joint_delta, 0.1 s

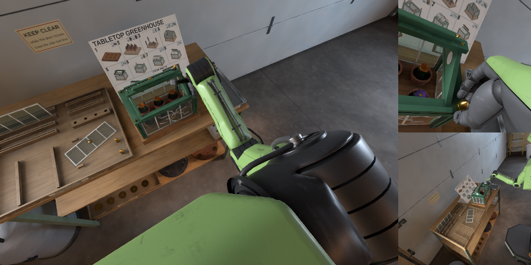R joints 18 16 103 -88 26, 558 -283 183, 0 0 -100, 90 -44 0, 21, tips 15 29 125, 23 65 126, 6 65 125, -10 40 66. Torso joints 778. Base. Camera 106 -34 755, 42 -25 -87, -52 -85 0

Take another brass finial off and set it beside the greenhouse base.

R500500501499500490t500506500i500494500m500495500r500500500 B500500500
